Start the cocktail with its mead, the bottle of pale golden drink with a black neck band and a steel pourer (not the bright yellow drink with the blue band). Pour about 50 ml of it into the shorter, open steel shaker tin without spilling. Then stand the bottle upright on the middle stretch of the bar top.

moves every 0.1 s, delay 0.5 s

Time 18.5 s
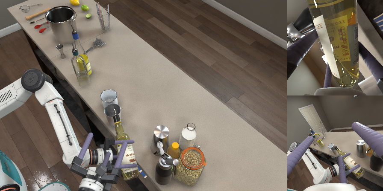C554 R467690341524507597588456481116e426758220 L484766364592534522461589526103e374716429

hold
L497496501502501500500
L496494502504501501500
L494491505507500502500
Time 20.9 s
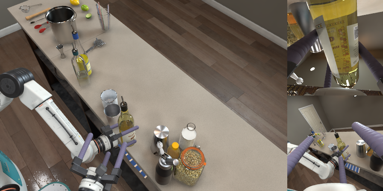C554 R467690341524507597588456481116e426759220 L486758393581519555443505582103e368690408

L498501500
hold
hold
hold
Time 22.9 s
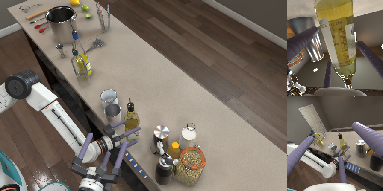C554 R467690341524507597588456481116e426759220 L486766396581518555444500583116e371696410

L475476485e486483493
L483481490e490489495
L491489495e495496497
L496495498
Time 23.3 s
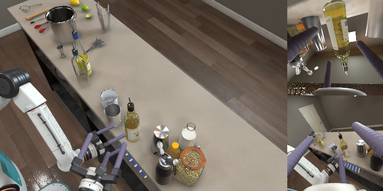C554 R467689341524507597588456481116e426759220 L468761384582517555444500583116e366687405

hold
hold
hold
hold
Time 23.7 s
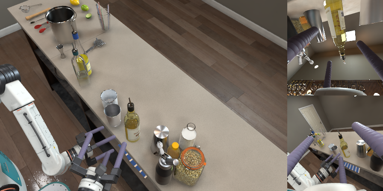C554 R466690341524507597588456481116e426758220 L459752378581518555444500583116e360679403

hold
hold
hold
hold
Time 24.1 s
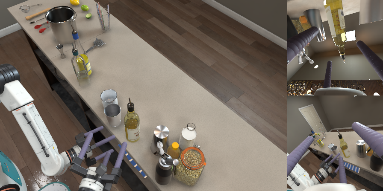C554 R467690341524507597588456481116e426758220 L459752378581518556444500583116e359679402

hold
hold
hold
hold
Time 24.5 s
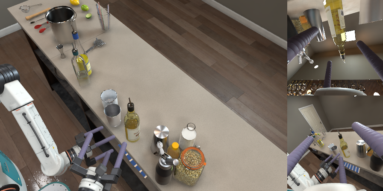C554 R467690341524507597588456481116e426758220 L459752378581518556444500583116e359679402

hold
hold
hold
hold
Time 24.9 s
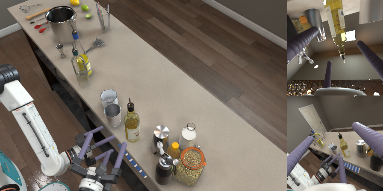C554 R467690341524507597588456481116e426758220 L459752378581518556443500583116e359679402

hold
hold
hold
hold
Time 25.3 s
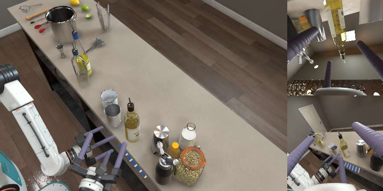C554 R467690341524507597588456481116e426758220 L459752378581518556444500583116e359679402

done
